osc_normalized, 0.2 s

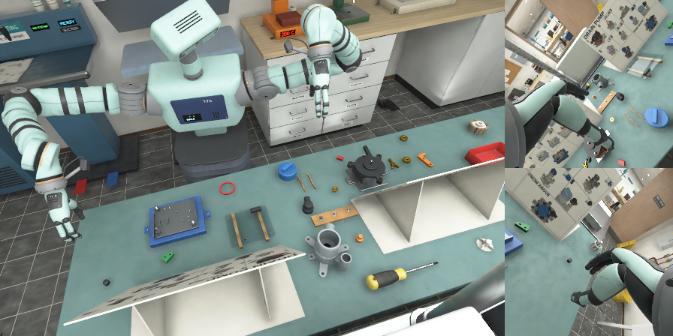R 558 -315 139, 0 0 -100, 99 13 0, 48, tips 13 9 104, 18 69 105, 4 70 105. L 349 361 288, 0 0 -100, -100 0 0, 81, tips 13 10 103, 18 -89 104, 3 -90 105. Base. Camera 973 164 738, -67 0 -74, 9 99 -8

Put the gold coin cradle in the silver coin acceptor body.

[0.000, 0.000, 0.000, 0.000, 0.000, 0.000, -0.18, 0.000, 0.000, 0.000, 0.000, 0.000, 0.000, 0.000, 0.000, 0.000, 0.000, 0.000, 0.000, 0.000, 0.000, 0.000, -1.00, 0.000, 0.000, 0.000, -0.006, 0.000, 0.000, 0.000, 0.044, 0.000, 0.000, 0.000, 0.000]
